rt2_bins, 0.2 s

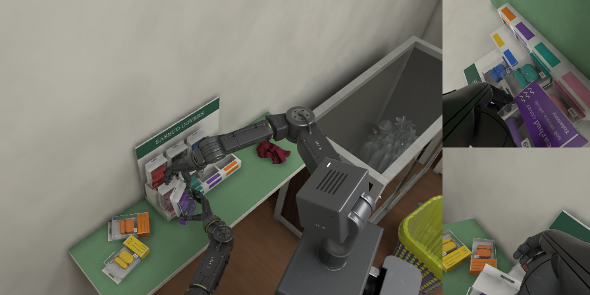R 571 -134 1106, -2 28 -96, 99 11 1, 56, tips 13 5 104, 17 74 105, 4 74 105, -11 74 102, -23 75 92. L 542 -141 991, 97 16 -18, -17 98 -3, 81, tips 13 12 103, 18 -90 104, 4 -85 106, -10 -85 102, -24 -88 86. Base. Camera 93 479 2207, 30 -57 -76, -87 -49 3

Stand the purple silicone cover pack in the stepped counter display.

0 127 128 106 126 127 128 80 128 128 128 128 128 128 128 128 128 128 128 128 128 128 128 128 128 128 128 128 128 28 128 128 128 128 128 128 128 128 128 128 128 128 128 128 128 128 128 128
